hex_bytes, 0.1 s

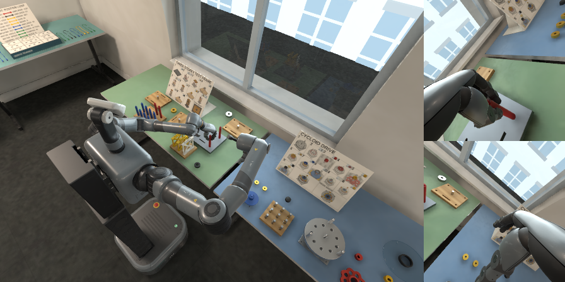R 224 902 658, 0 100 0, 68 0 73, 96, tips 17 -13 122, 29 106 123, 6 107 125, -18 107 121. L 23 1096 913, 1 100 2, -95 2 -32, 7, tips 16 -33 123, 24 -56 124, 6 -57 124, -14 -43 57. Base. Camera 1207, 2 78 63, 100 -3 0

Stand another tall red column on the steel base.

8008008008008008000008008008008008008008008008008008008008008047FB800800800FFF7FE83C8127FF7DD80A8007D481A800800800800800800
